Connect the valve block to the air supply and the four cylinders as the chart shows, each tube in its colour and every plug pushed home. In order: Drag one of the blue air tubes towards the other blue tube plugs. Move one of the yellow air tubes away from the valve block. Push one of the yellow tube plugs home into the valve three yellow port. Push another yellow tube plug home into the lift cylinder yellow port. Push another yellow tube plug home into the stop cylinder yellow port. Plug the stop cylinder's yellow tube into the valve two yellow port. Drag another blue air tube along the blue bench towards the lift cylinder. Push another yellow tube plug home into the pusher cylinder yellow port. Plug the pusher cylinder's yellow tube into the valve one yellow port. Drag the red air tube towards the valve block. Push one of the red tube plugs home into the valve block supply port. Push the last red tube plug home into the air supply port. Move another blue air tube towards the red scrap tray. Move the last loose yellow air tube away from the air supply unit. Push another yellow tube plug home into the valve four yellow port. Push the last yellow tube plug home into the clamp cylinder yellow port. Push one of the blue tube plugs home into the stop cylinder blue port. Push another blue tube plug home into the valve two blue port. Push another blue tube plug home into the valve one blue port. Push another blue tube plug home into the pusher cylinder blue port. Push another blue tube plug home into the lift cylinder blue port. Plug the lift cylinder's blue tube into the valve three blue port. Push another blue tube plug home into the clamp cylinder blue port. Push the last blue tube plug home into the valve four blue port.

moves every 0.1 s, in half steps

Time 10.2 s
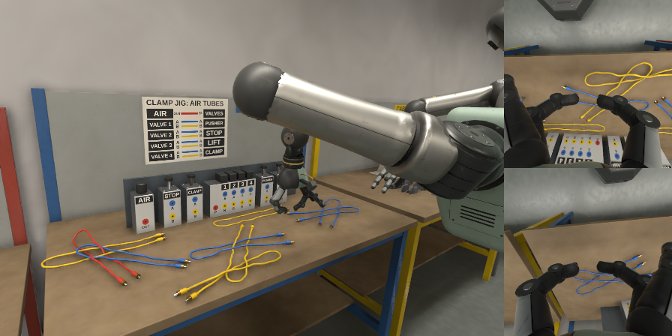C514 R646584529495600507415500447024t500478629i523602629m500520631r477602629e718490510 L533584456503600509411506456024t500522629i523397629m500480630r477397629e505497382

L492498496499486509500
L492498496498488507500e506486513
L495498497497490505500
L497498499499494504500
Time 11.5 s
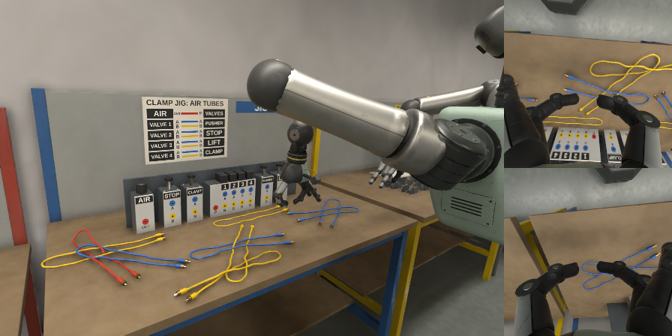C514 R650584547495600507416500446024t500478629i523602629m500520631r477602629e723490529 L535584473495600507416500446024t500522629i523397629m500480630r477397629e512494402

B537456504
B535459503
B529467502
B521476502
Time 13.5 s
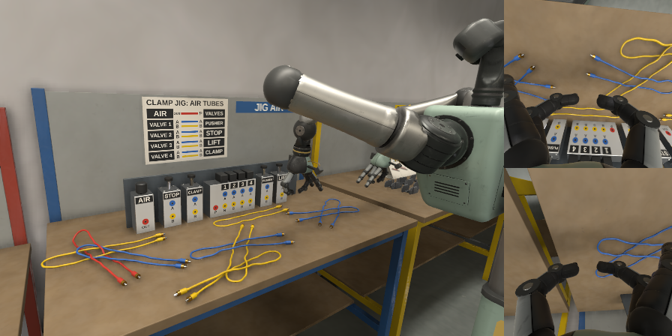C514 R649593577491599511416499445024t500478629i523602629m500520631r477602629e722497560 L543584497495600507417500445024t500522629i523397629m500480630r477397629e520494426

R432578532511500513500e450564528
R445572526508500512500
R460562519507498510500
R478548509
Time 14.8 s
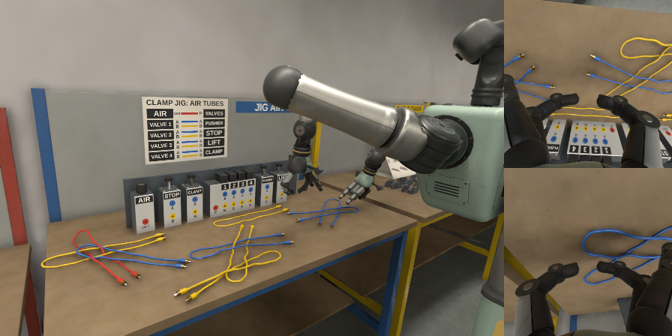C514 R633617585481596519417494445024t500478629i523602629m500520631r477602629e712512566 L543584497495600507417500445024t500522629i523397629m500480630r477397629e520494426

R503536503497500503500
R501538502
R500536500499500503500e499534503
R501530497e501532502
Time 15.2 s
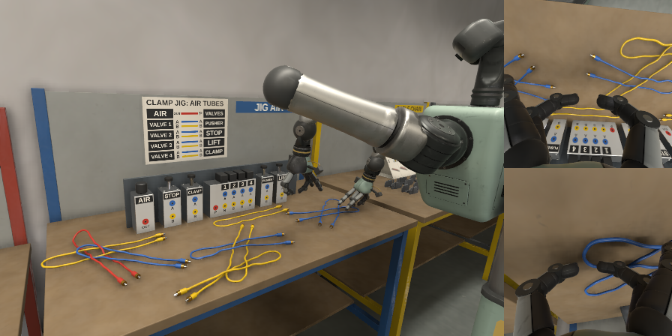C514 R633627586479596516417491445024t500478629i523602629m500520631r477602629e712518566 L543584497495600507417500445024t500522629i523397629m500480630r477397629e520494426

R503522497e496520501
R501514497e492514502
hold
hold
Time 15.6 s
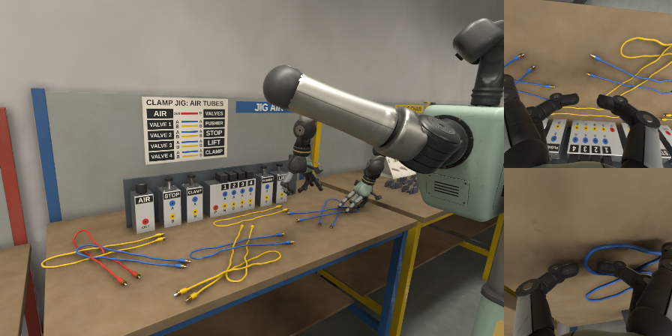C514 R633629586479596517417491445024t500478629i523602629m500520631r477602629e712521567 L543583497495600507417500445024t500522629i523397629m500480630r477397629e520494426

R501500497
hold
hold
R501502497t500500501
R501504497
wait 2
Rt500503501m500496500
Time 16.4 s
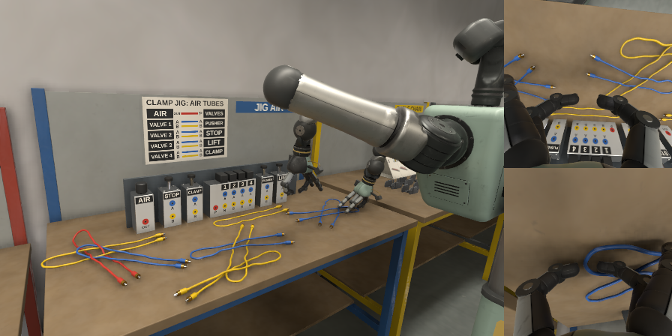C514 R633630586479596517417492445024t500479628i523602629m500520631r477602629e712521567 L543583497495600507417500445024t500522629i523397629m500480630r477397629e520494426

Rt500504501m500495500
Rm500495500
Rt500503501m500495500
Rt500503501m500495500
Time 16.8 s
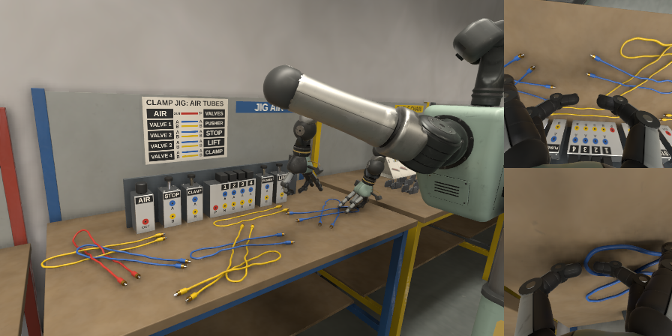C514 R633630586479596517417492445015t500482628i523602629m500515631r477602629e712521567 L543584497495600507417500445024t500522629i523397629m500480630r477397629e520494426

Rm500495500
Rt500503501m500495500
R499504498t500503501m500495500
Rt500504501m500495500
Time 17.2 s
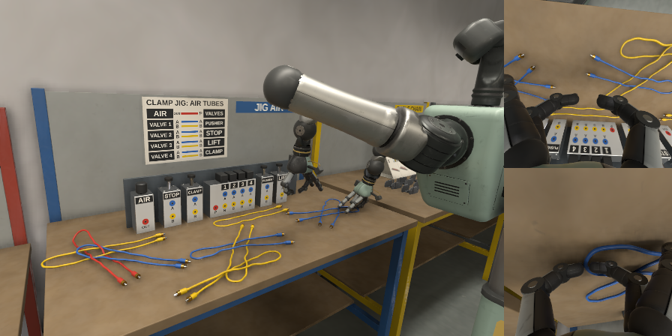C514 R633630586479596517417492445006t500485628i523602629m500509631r477602629e712521567 L543583497495600507417500445024t500522629i523397629m500480630r477397629e520494426

Rm500495500
Rt500504501
Rt500504500m500495499
Rt500504500m500494499
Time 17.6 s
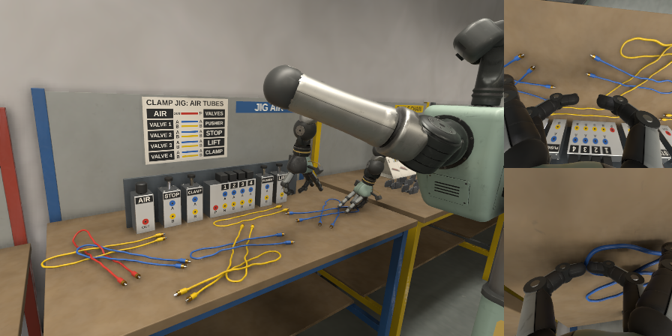C514 R633630586479596517417492445000t500488629i523602629m500506632r477602629e712521567 L543583497495600507417500445024t500522629i523397629m500480630r477397629e520494426

Rt500502500
Rt500507495i500498502m500487491r500498502
Rt500515490i500496504m500477481r500494505
Rt500520485i500494505m500470472
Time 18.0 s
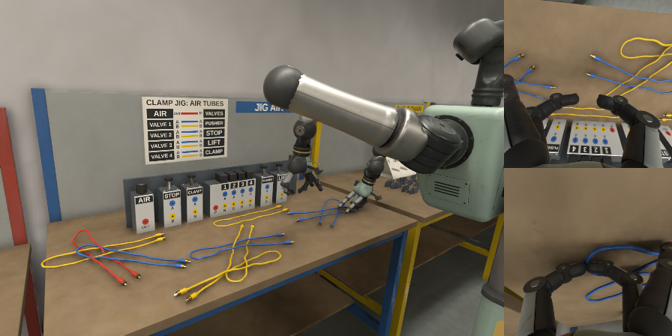C514 R633630586479596517417491445000t500488629i523600631m500505631r477599632e712521567 L543584497495600507417500445024t500522629i523397629m500480630r477397629e520494426

Ri500494505r500494505
Ri500494505m500471473r500494505
Rt500520485i500494505r500494505
Ri500493505r500493505
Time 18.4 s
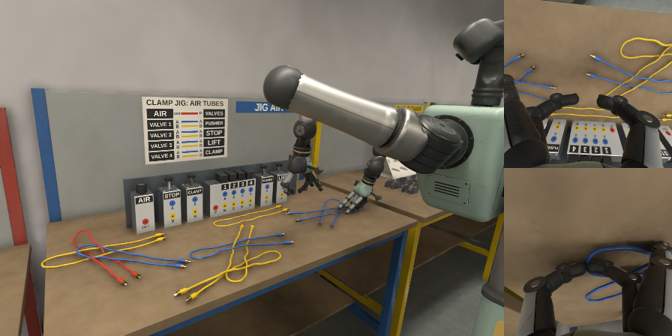C514 R633630586479596517417491445000t500488629i523595635m500505631r477594637e712521567 L543584497495600507417500445024t500522629i523397629m500480630r477397629e520494426

hold
hold
R502498499i500493504r500498501
Rr500497501
Rt500520485i500493504m500470473r500497502
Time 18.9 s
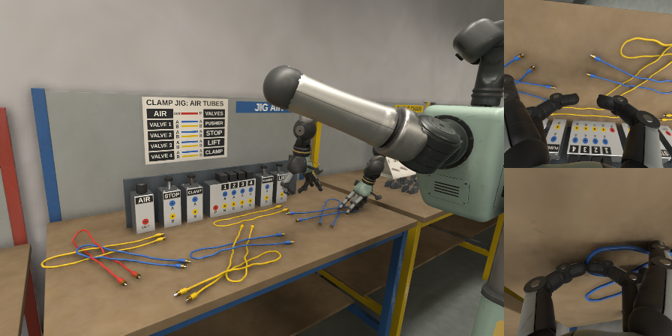C514 R633629586478596516417491445000t500489629i523591638m500505631r477587641e712521567 L543584497495600507417500445024t500522629i523397629m500480630r477397629e520494426

Ri500493504r500496502
R501498497500500500500m500470472r500495503
Rt500521484r500498501
Ri500493504r500498501
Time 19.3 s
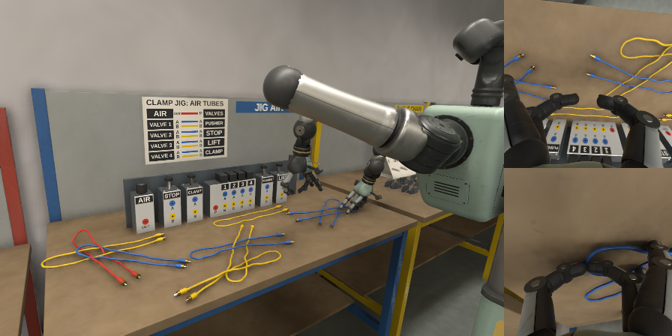C514 R633629585478596516417490445000t500489630i523589639m500505632r477583643e712521566 L543583497495600507417500445024t500522629i523397629m500480630r477397629e520494426

Ri500493504
Rm500469471r500498501
Rt500519486i500495503m500472475r500501499
Rt500509492i500503498m500486487r500509494
Rt500497497i500505497m500505496r500517489
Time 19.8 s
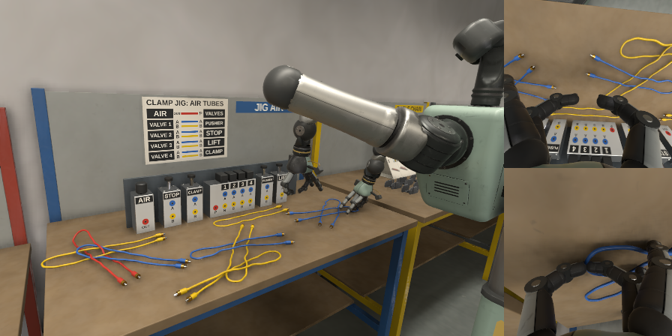C514 R633629585478596516417490445000t500489630i523589639m500505632r477583643e712521566 L543584497495600507417500445024t500522629i523397629m500480630r477397629e520494426

Rt500493499i500509494m500512498r500518487
Rt500492500i500510493m500513499
Rt500493501i500511491r500506495
Rt500496501i500507494m500504501
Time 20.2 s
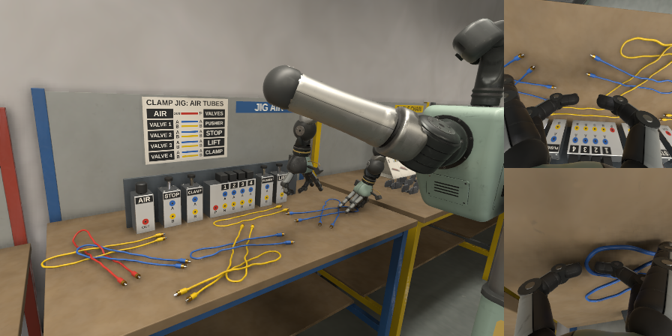C514 R633629586478596516417491445018t500482628i523601630m500517630r477599633e712521567 L543584497495600507417500445024t500522629i523397629m500480630r477397629e520494426

Rt500499500i500503497
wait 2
Ri500503497
hold
R500502500496500495500
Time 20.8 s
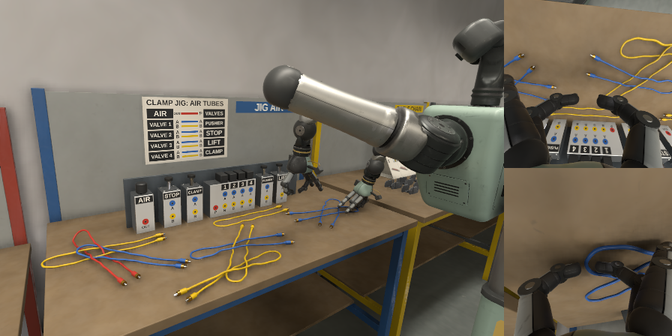C514 R633629586478596516417491445018t500481628i523600631m500517631r477602630e712521567 L543584497495600507417500445024t500522629i523397629m500480630r477397629e520494426

R500510500491500486500
R500512500491500484500i500503497
Rt500499502
R499508498497498497500
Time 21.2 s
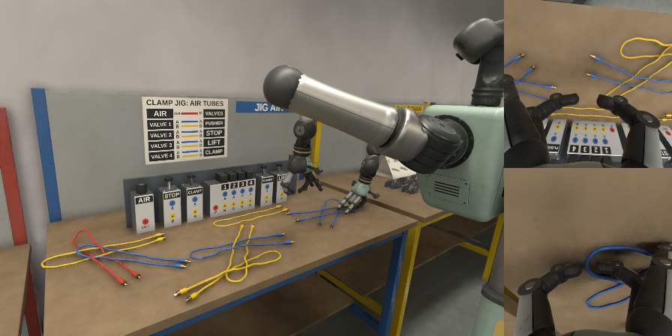C514 R633630586487598511417495445017t500482627i523601631m500517630r477602629e705520567 L543583497495600507417500445024t500522629i523397629m500480630r477397629e520494426

hold
Rt500499503
hold
Rt500498504
Rt500501502i500502498m500497501
Rt500503502m500496501
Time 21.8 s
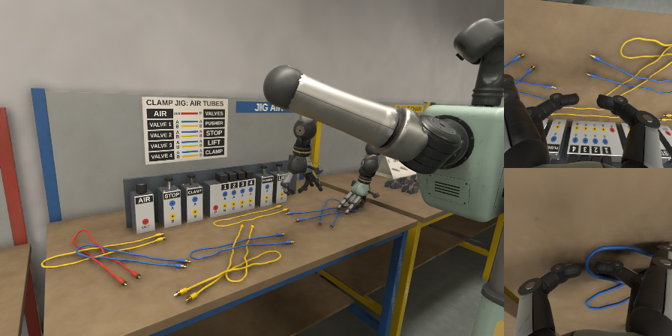C514 R633630586488599510417495445017t500482628i523600631m500517630r477602629e704520567 L543583497495600507417500445024t500522629i523397629m500480630r477397629e520494426

Rm500495500
R501508497t500503501m500495500
Rt500503501m500495500
Rm500496500
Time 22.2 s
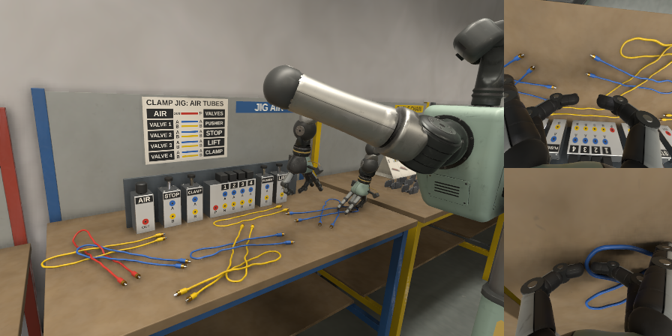C514 R633630586487599510417495445008t500485627i523600632m500511630r477602629e704520567 L543584497495600507417500445024t500522629i523397629m500480630r477397629e520494426

Rm500496501
Rt500503502m500496501
Rm500496501
Rt500503501m500496500
